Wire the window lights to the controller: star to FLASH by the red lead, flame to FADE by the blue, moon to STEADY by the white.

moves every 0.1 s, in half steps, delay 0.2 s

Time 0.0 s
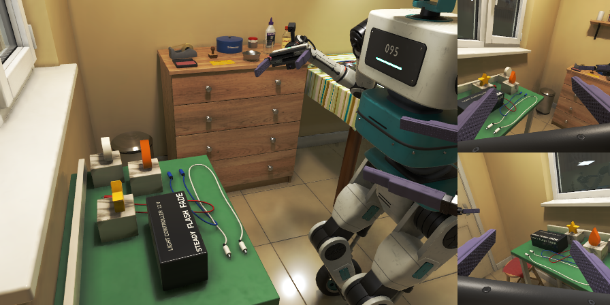C530 R542585522458508410416533543128e636614575 L570575383431507572566465566128e661622372

hold
B505500506
B517500520
B532501537
R495502496 L496502498 B544502552
B551503560
R498500497 B551503561
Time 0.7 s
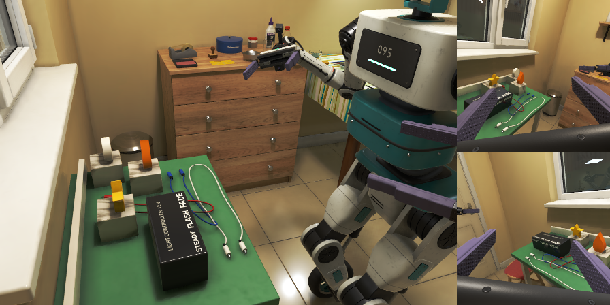C530 R529585512465508407413533536128e623614573 L568575376425507566560465572128e660622372

R499500498 L502500499 B545502554
L502500499 B534501540
B518501522
R504498505
L502498503
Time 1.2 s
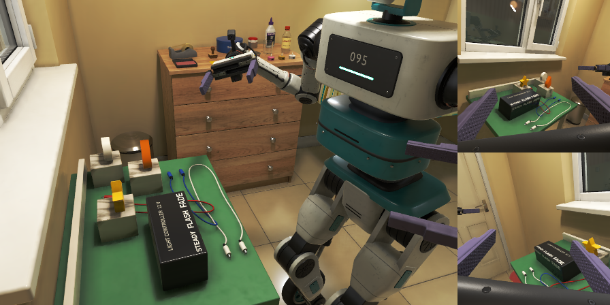C530 R501585482484508402407533518128e579614560 L565575356414507551546465582128e656622370

hold
hold
hold
hold
R476516505500508497496
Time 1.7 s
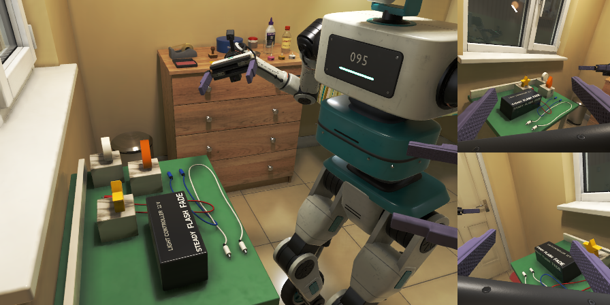C530 R501585483483508402407533518128e578614559 L565575356414507551545465582128e656622370

R449530512504518495479
R418532528509536488500
R396530542513554480462
R389528550513562477500
R393526552515566476477
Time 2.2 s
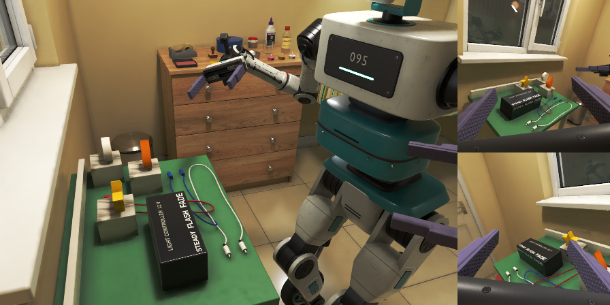C530 R488591487465514407415538537107e577614559 L565575356414507551545465582128e656622370

R402526550513564475500
R413526547512562476483e462462536
R418532541512560476500e438484518
R423538534512558476483
R433550521512558473500
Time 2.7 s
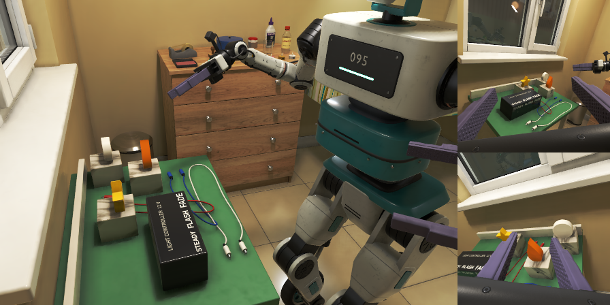C530 R461599500427537443460545580056e574604569 L565575356414507551545465582128e656622370

R448562507511558471500
R468564494509556473487
R492560483509552473500
R507558477508548474500
R519562473507548470500
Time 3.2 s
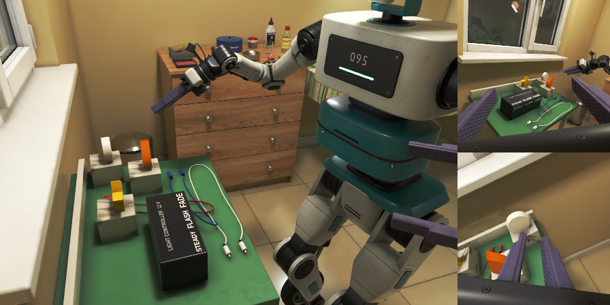C530 R448614501421561488517540590026e546603566 L565575356414507551545465582128e656622370

R534568462506548465500e406520401
R538558461504542469500e423508413
R535544470502534476500e444494440
R532538470501526479500e443462468
R530534474500522480500e435426487
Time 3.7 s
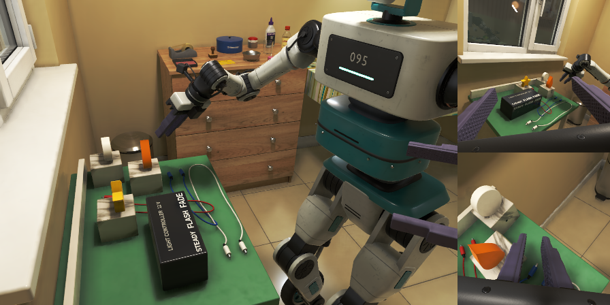C530 R455630493443579522562524575026e520606544 L565575356414507551545465582128e656622370

R536542478500528477500e437424483
R551566468498538468500e447450457
R558580460499540466500e465482444
R548570471497528477500e482496461
R529550485496512488500e495498486
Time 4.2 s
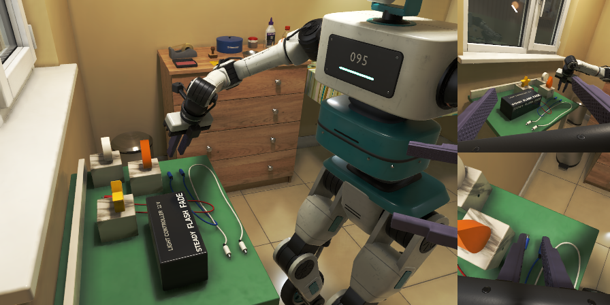C530 R466643484471589536585506553026e504593535 L565575356414507551545465582128e656622370

R514524495496504495500e499498498
hold
hold
R500500500
R498504504500500500503
R493512513500504500500e497490510
